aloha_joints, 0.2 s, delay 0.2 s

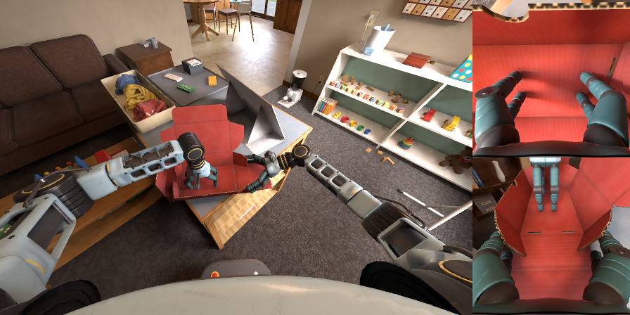R joints 29 36 -44 78 111 -65 2, 466 -70 853, -4 90 -43, 100 5 0, 112, tips 19 -73 127, 19 74 126, -19 72 127, -19 -72 128. L joints 59 35 -79 98 64 -86 -26, 447 116 836, 0 0 -100, -5 100 0, 85, tips 18 51 131, 19 -51 131, -19 -50 131, -19 51 131. Torso joints 719. Base. Head -3 53. Camera 125 -5 1415, 61 -3 -80, -5 -100 0
[1.027, 0.612, -1.384, 1.709, 1.114, -1.492, -0.448, 0.77, 0.018, 0.051, 0.131, 0.019, -0.051, 0.131, -0.019, -0.050, 0.131, -0.019, 0.051, 0.131, 0.499, 0.625, -0.769, 1.367, 1.940, -1.136, 0.026, 1.00, 0.019, -0.073, 0.127, 0.019, 0.074, 0.126, -0.019, 0.072, 0.127, -0.019, -0.072, 0.128, 0.719, 0.000, 0.000, 0.000, -0.051, 0.919]

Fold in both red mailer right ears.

[1.022, 0.609, -1.392, 1.699, 1.103, -1.483, -0.455, 0.74, 0.018, 0.050, 0.131, 0.019, -0.049, 0.132, -0.019, -0.052, 0.131, -0.019, 0.050, 0.131, 0.572, 0.665, -0.840, 1.450, 1.798, -1.111, 0.199, 1.00, 0.019, -0.077, 0.124, 0.019, 0.077, 0.124, -0.019, 0.051, 0.131, -0.019, -0.051, 0.131, 0.718, 0.000, 0.000, 0.000, -0.050, 0.919]
